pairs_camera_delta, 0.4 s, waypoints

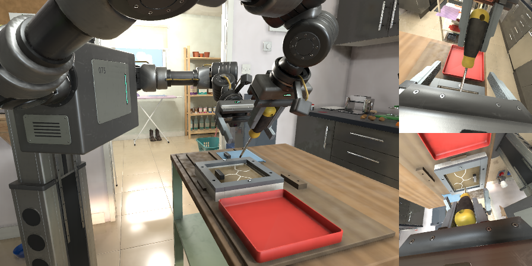R 142 -26 537, -19 62 76, -95 7 -29, 33. L 129 7 589, 26 71 -65, -95 7 -29, 110. Base. Camera 1216, 0 -97 -23

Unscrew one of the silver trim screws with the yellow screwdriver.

R: position x=-6 y=-15 z=+20 rotation rx=-22.4 ry=+1.6 rz=-6.6 grip=-32 | L: position x=-3 y=+23 z=+15 rotation rx=+2.1 ry=-0.2 rz=+0.9 grip=+1 | base forward=+0 left=+0 turn_left=+0.0
